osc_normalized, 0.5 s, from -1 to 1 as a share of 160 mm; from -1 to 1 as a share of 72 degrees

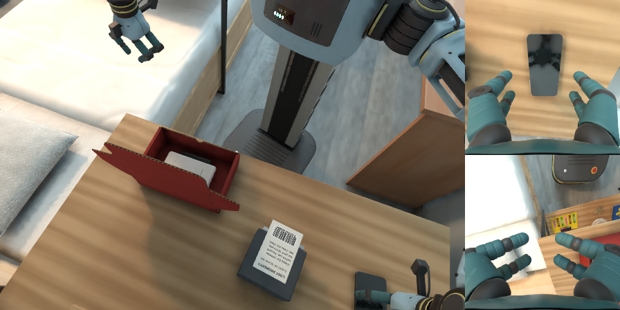R 381 -310 165, 0 -1 -100, 0 100 -1, 32, tips 19 -25 109, 19 24 109, -19 24 109, -19 -24 109. L 540 502 79, -1 0 -100, -37 93 0, 92, tips 19 55 131, 19 -54 131, -19 -55 132, -19 54 132. Base. Camera 710 208 699, -39 -24 -89, -59 81 4

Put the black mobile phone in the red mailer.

[0.000, 0.000, 0.000, 0.000, 0.000, 0.000, 0.42, 0.000, 0.000, 0.000, 0.000, 0.000, 0.000, 0.000, 0.000, 0.000, 0.000, 0.000, 0.000, -0.001, 0.015, -0.204, 0.004, -0.003, 0.007, -0.66, 0.000, 0.000, 0.000, 0.000, 0.000, 0.000, 0.000, 0.000, 0.000, 0.000, 0.000, 0.000, 0.000, 0.000, 0.000]
